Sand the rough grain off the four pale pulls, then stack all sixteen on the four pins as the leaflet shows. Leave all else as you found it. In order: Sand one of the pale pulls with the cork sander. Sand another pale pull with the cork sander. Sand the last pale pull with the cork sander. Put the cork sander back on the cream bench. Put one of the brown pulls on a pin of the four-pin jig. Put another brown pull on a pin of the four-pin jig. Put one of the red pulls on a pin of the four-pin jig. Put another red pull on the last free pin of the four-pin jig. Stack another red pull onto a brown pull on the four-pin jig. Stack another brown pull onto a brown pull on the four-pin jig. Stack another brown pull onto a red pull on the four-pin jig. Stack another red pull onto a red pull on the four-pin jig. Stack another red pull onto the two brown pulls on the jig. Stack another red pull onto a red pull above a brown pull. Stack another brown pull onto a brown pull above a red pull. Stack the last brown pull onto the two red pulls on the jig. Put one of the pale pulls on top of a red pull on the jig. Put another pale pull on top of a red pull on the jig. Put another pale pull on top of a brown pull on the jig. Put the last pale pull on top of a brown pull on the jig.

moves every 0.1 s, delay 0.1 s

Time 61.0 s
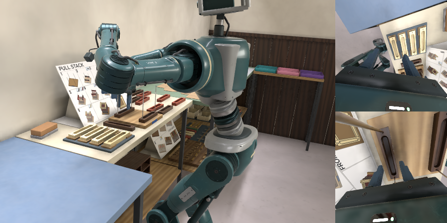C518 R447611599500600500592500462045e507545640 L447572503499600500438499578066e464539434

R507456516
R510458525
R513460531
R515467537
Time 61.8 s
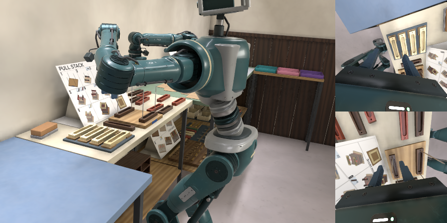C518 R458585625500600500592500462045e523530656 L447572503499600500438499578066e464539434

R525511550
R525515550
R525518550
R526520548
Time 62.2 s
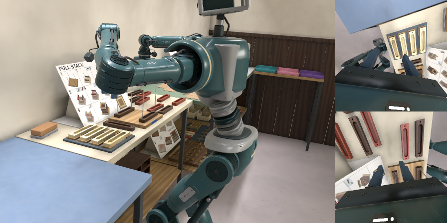C518 R468589646499600499593500463045e538533665 L447572504499600500438499578066e464539434

R525522548
R525523547e528507508
R525524547500499499500
R524524546
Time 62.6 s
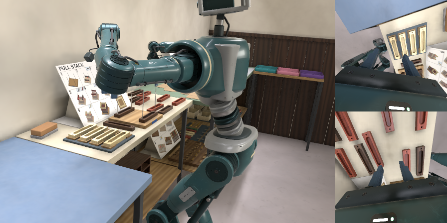C518 R479598665500600499593500463045e552537670 L447572504499600500438499578066e464539434

R524526545
R523526543
R522525540
R519523535
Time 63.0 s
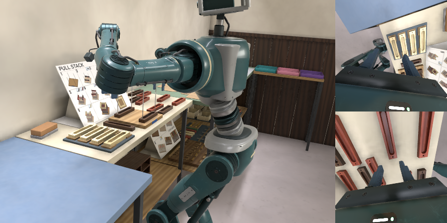C518 R489609684500600499593499464045e560541671 L447572504499600500438499578066e464539434

R515520528
R510516518
R505511509
R501505503
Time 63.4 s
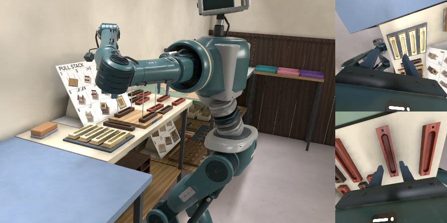C518 R494617694500600499593499464045e563545671 L447572504499600500438499578066e464539434

hold
hold
R500507501
R500513502
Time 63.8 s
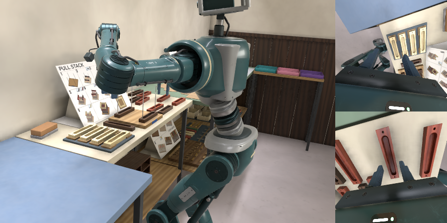C518 R494618695500600500593500464045e563545671 L447572503499600500438499578066e464539434

R501516502
R500514501
R500511500
R499507500500500500475
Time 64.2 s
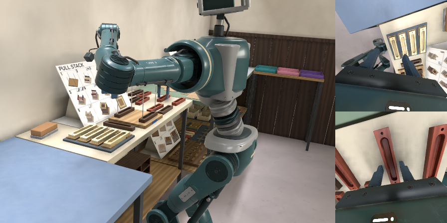C518 R495624695501600500593499463045e562547671 L447572504499600500438499578066e464539434

R500504500
hold
hold
R500499500
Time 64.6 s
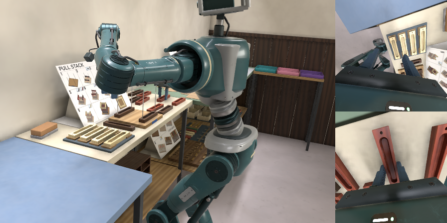C518 R495625695500600500593500463030e561548671 L447572503499600500438499578066e464539434

R500491500
R500480500
R500472500
R500471500e505486501
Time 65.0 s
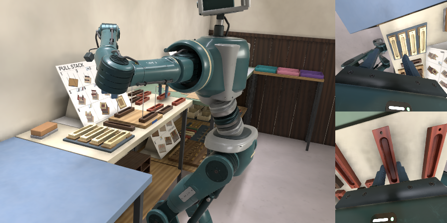C518 R495620695500600500593500463030e562547671 L447572504499600500438499578066e464539434

R500478500
R500486500
R500493500
hold
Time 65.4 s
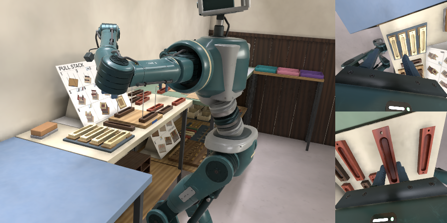C518 R495612695500600500593499463030e564543671 L447572503499600500438499578066e464539434

hold
hold
R498496492500505500500
R496492483500511500500
R494487475501515500500
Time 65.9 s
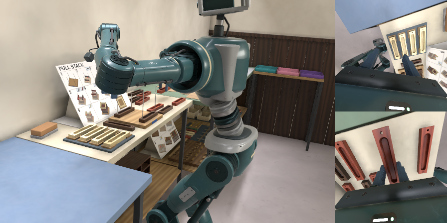C518 R494611694500600499592499461030e564542671 L447572504499600500438499578066e464539434

R492485470500518500500
R491483465500520500500
R490482462500520500500
R489480459500520500500
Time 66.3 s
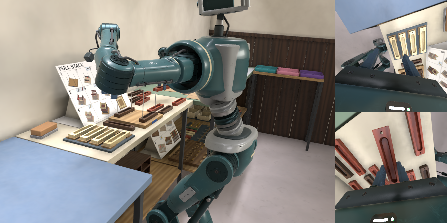C518 R491605682500600500580500439030e564540672 L447572504499600500438499578066e464539434

R489480456500520500500
R488479455500520500500
R488479454499520500500e485490498
R487478453499520500500e482488497
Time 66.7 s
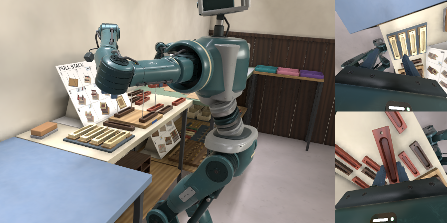C518 R486597664500600500559500419030e561538671 L447572503499600500438499578066e464539434

R488479454500520500500e477487495
R487480453500520500500
R487480453500520500500
R487480454499520500500
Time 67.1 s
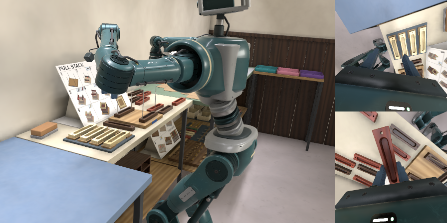C518 R481588645500600500534500406030e551532669 L447572503499600500438499578066e464538434

R486481455499521501500
R486483456500521500500
R486484457500520500500
R486487460500520500500e471486483
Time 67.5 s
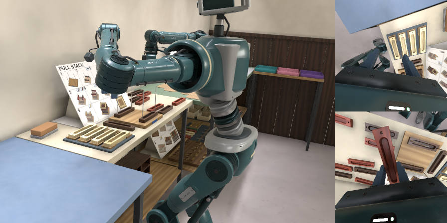C518 R476580626501600500505500400030e539528664 L447572504499600500438499578066e464538434

R487490463499520501500e475486483
R488495467499519501500
R488498472500517500500
R491501479500513500500
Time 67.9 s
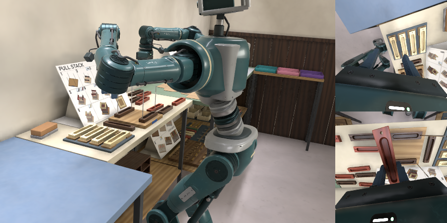C518 R470576610500600500476500403030e528523657 L447572503499600500438499578066e464539434

R494502486500509500500
R497501494499505500500
hold
R500500500
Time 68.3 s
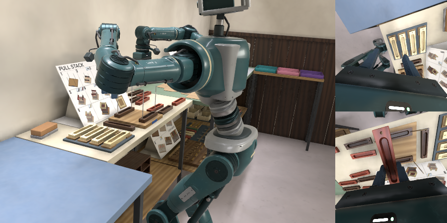C518 R467576603501600500462500407030e523522653 L447572503499600500438499578066e464538434

hold
hold
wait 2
R500503511501501500500
R500506521
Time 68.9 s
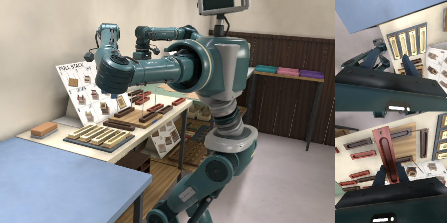C518 R467576603501600499462499407030e523522653 L447572504499600500438499578066e464538434

R500509523
R500509517
R500508509
R499507503
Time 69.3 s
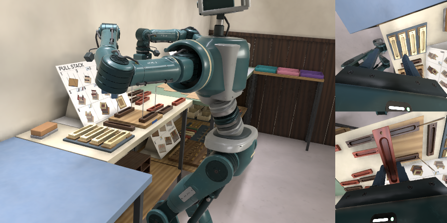C518 R467580611501600500462500408030e526524657 L447572504499600500438499578066e464538434

R500508500
R500510499
R500514500
R500520500
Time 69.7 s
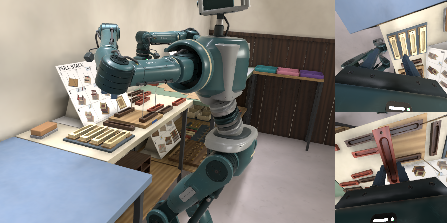C518 R467583612501600500462500408030e526526657 L447572503499600500438499578066e464538434

R500533500
R500545500
R499550500
R499549499
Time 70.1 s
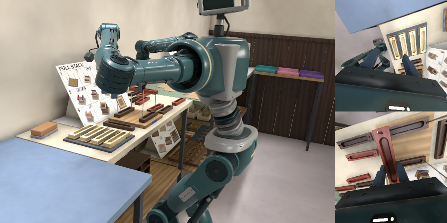C518 R467596612501600500462500408030e525532658 L447572503499600500438499578066e464538434

R499542500500500501500
R499534500
R499521500
R499511500500500500515
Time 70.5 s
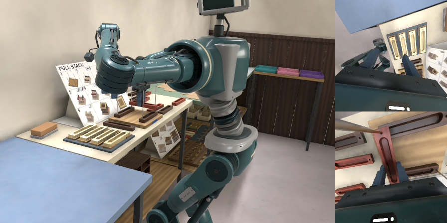C518 R467614612501600500462500408030e524542657 L447572504499600500438499578066e464538434

hold
R500502500
hold
hold
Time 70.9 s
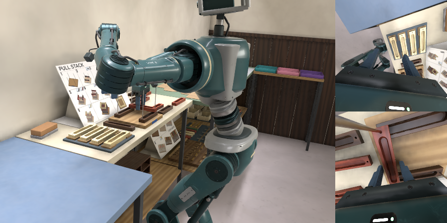C518 R467617612501600500462500407045e523543657 L447572503499600500438499578066e464538434

hold
R500490500
R500480500e502487502
R500468500e503482502
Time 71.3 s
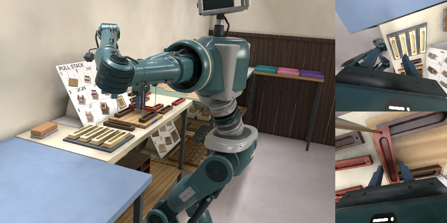C518 R467615612501600500462500407045e524543657 L447572504499600500438499578066e464539434

R501463501500501500500e504479502
R502467503500504500500
R503475505500508500500
R505485508500512500500
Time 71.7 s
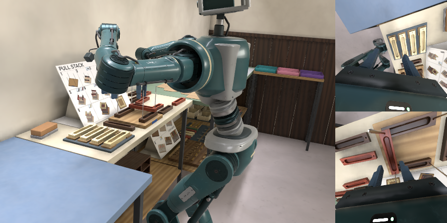C518 R468601613500600500458500409045e525535658 L447572503499600500438499578066e464538433

R506491510500515500500
R507497511500517500500
R508501512500518500500
R509505514500519500500
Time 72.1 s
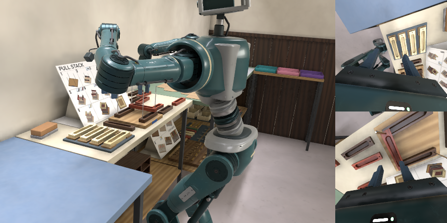C518 R470598617500600500439500421045e529533660 L447572503499600500438499578066e464538433

R509507515500520500500
R509508515500520500500
R509509516500520500500
R509511516500520500500
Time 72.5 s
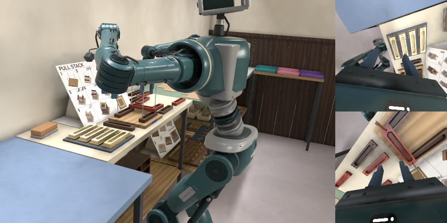C518 R474601623500600500419500441045e535534663 L447572504499600500438499578066e464538433

R510512516500520500500
R510512516500519500500
R509512516500519500500
R509512516500520500500e513503505
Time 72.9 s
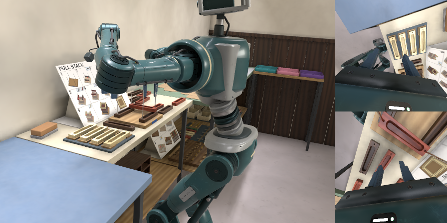C518 R478606630500600500406500466045e541536666 L447572504499600500438499578066e464538433

R509513516500520500500e514502505
R509513515500520500500
R508512514500520500500
R508511513500520500500
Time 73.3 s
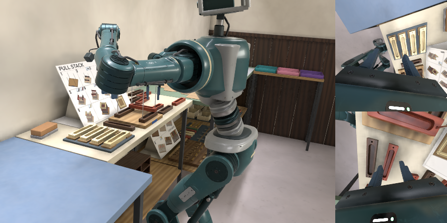C518 R482611636500600500400500495045e546538668 L447572503499600500438499578066e464539434

R508511513500519500500
R507510512500519500500
R506509510500518500500
R505508508500516500500
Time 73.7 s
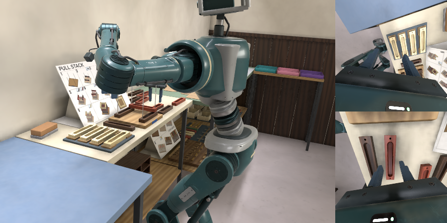C518 R485615641500600500403501523045e551540669 L447572504499600500438499578066e464539434

R504507507500514500500
R503505505500510500500
R502503503500507500500
hold
